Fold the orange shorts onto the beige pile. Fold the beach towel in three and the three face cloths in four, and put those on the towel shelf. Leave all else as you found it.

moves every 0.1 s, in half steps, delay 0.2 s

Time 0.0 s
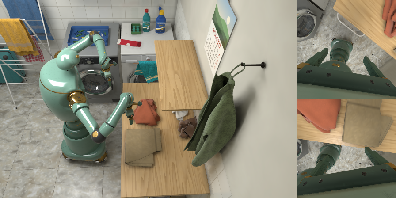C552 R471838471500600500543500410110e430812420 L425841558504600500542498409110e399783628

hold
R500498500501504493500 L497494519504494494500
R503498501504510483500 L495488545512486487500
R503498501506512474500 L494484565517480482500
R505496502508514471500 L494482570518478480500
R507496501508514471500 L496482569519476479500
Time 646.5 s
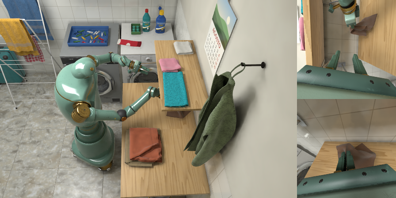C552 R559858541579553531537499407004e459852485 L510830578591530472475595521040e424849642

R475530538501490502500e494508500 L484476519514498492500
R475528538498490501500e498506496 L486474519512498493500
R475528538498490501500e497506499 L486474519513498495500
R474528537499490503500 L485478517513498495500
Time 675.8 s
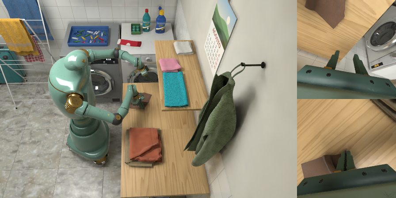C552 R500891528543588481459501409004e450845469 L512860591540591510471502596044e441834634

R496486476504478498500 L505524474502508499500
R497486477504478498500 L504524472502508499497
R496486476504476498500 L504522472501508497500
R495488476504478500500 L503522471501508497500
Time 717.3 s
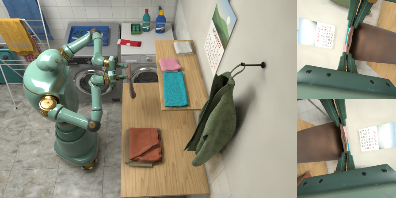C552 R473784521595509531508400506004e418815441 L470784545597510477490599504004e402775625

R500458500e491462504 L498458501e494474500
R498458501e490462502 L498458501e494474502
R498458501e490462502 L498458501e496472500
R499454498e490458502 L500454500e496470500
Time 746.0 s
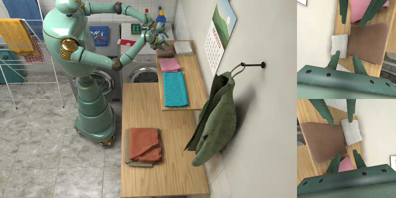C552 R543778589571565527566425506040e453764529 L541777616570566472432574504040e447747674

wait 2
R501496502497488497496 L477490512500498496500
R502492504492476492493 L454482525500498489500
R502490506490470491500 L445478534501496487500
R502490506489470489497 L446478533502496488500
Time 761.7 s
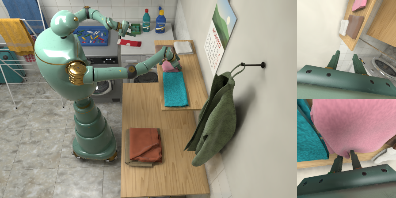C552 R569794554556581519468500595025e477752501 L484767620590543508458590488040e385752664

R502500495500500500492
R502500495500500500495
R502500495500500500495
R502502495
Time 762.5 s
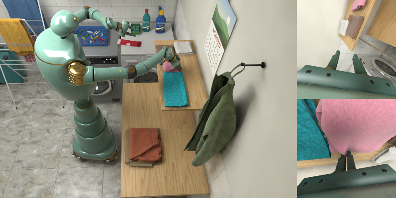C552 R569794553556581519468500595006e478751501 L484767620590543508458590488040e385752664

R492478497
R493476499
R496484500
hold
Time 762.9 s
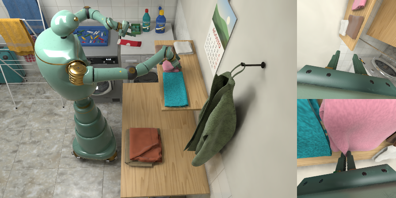C552 R568791552556581518468501595006e478751499 L484767620590543508458590488040e385752664

hold
hold
hold
hold
R491494499500502500500
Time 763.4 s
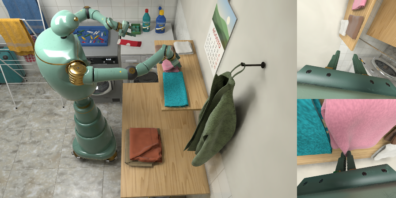C552 R568789552556581518468500595006e478751498 L484767620590543508458590488040e385752664

R484490498
R481490495500502500500
R480490493500504500500
R481490495
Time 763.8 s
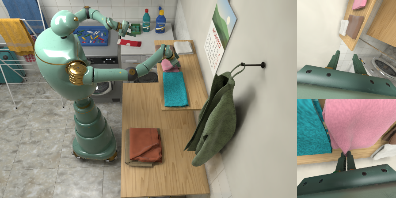C552 R566788552556581518469501595006e479751496 L484767620590543508458590488040e385752664

R481490497498504501500
hold
R496496500
hold
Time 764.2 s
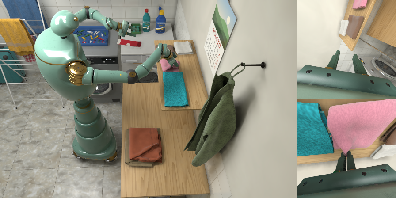C552 R562786551557581516472501596006e479753492 L484767620590543508458590488040e385752664

hold
R497508499
R495516498
R494522496
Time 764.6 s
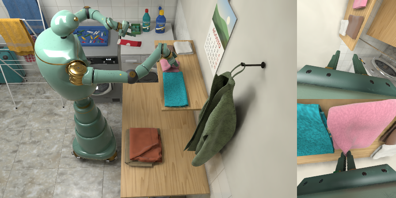C552 R562786551557581516472501596006e479753492 L484767620590543508458590488040e385752664

R494520496
hold
hold
hold
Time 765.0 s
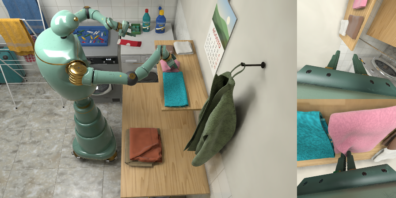C552 R561790551557581516472501596006e479755491 L484767620590543508458590488040e385752664

hold
R500502500
hold
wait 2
R502498495502500499511
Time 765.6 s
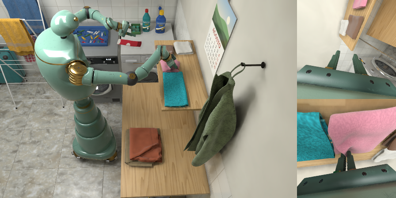C552 R561791551557581516472501596006e479755491 L484767620590543508458590488040e385752664

R502498488502500499528
R502496484
R502492484500500500505
R494476490e504484483
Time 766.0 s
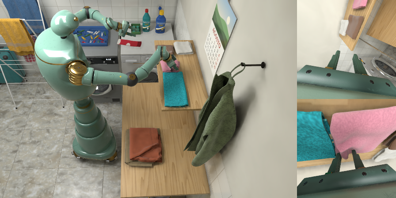C552 R561791550557580516472501596034e479756489 L484767620590543508458590488040e385752664

R484460493500500500505e506480482
R482454492
R480454489500500500508
R464458471500496496500
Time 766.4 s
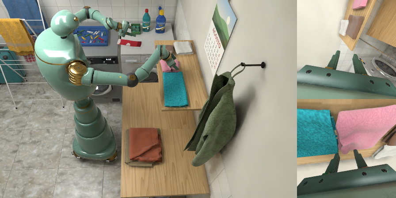C552 R560785547557580516472501596044e480753486 L484767620590543508458590488040e385752664

R446462453503490490508
R434466440504488488500
R434468445504488490500
R456482466502492495500
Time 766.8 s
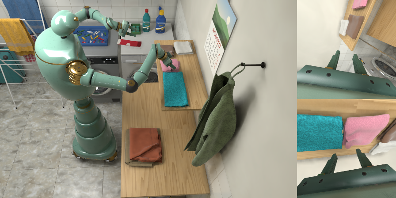C552 R551776541561577520468501595060e479753474 L484767620590543508458590488040e385752664

R485494491
hold
R501500502500500500500
R499500498
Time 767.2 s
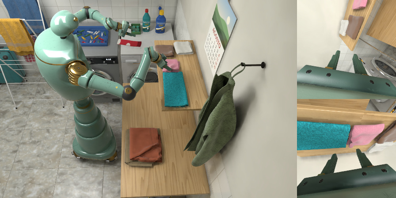C552 R544772535563574524464501593060e477754461 L484767620590543508458590488040e385752664

hold
R499502503500502500483
R508514518500506500500
R517526536500510500482
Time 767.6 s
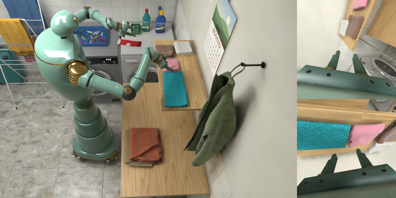C552 R544773534563574524464501593059e476754461 L484767620590543508458590488040e385752664

R524530542500512500500
R526530541500512500483
R526530541500512500500
R522530538500512500500
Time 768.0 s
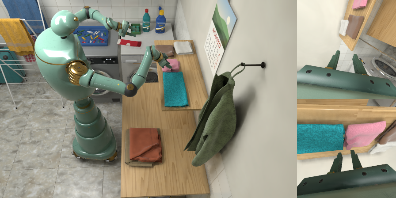C552 R548778541564574519471501596013e478755468 L484767620590543508458590488040e385752663

R512528525
R502528510
R496530500
R495528498
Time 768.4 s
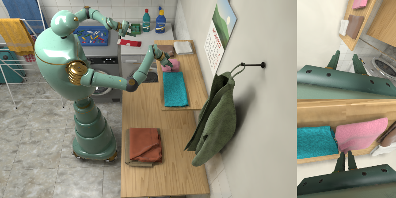C552 R552786548565575515477501597010e479758479 L484767620590543508458590488040e385752663

R495530498
R496528500
R498518501
hold
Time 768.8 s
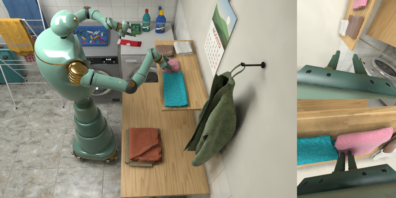C552 R551791548565575515477501597010e478760478 L484767620590543508458590488040e385752664

hold
hold
R498476494500502500505
R496450491500502500510
R496436491500500500500
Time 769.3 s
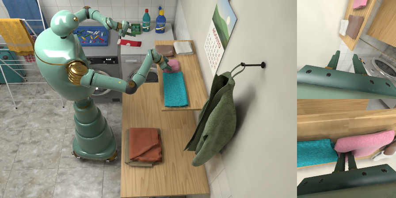C552 R551792548565574515477501597010e478761478 L484767620590543508458590488040e385752664

R494436490500498500520
R480446473501494497500
R469456456500490496520
R464464444500486496500
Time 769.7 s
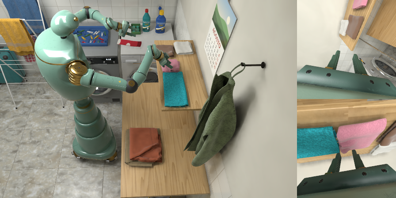C552 R550781546565574515477501597040e479756477 L484767620590543508458590488040e385752664

R465466445501486497500
R477478464
R491492489500496500500
hold
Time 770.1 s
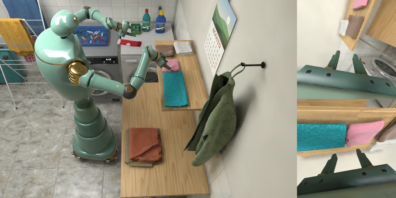C552 R544772536566572521468501595060e477754462 L484767620590543508458590488040e385752664

hold
R463492500501500497510 L499498498500500500515
R426484498502498495520 L498498496500500500530
R405480496502498495500
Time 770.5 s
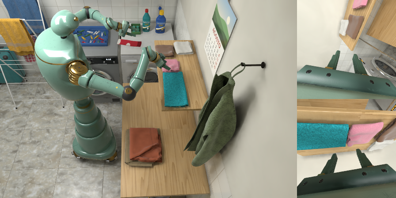C552 R543771535566572523467501594060e476754460 L484767620590543508458590488040e385752664

R405482496502498495510 L496498502500500500515
R409482499501498493500 L499500503
R409484499501498493510 L501500502500500500515
R409484499502498495500
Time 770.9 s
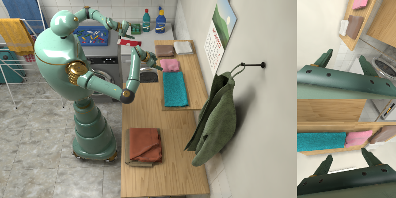C552 R525768534569568525465500594090e474753453 L484767620590543508458590488085e385752664

R414484496502498495500
R445490497
R480496499
hold
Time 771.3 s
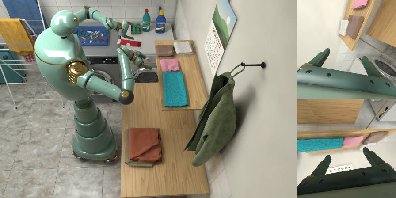C552 R507764533572564527464501593100e473750450 L484767620590543508458590488100e385752664

hold
hold
hold
R497498499
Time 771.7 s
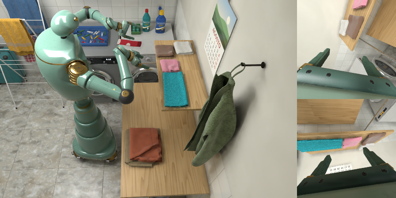C552 R504764533572564527464501593100e473749451 L484767620590543508458590488100e385752664

R497498499
R498498501
hold
hold
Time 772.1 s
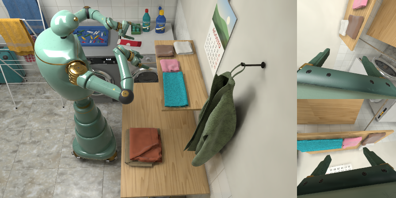C552 R504763533572564527464501593100e473749451 L484767620590543508458590488100e385752664

hold
hold
hold
hold
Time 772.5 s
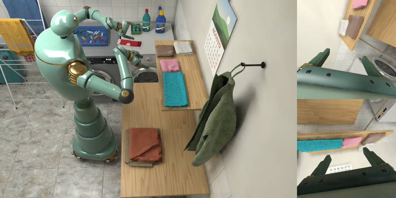C552 R504763533572564527464501593100e474749451 L484767620590543508458590488100e385752664

hold
hold
hold
hold
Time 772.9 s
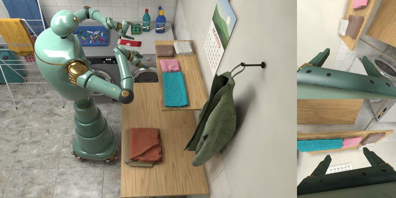C552 R504763533572564527464501593100e474749451 L484767620590543508458590488100e385752664

done
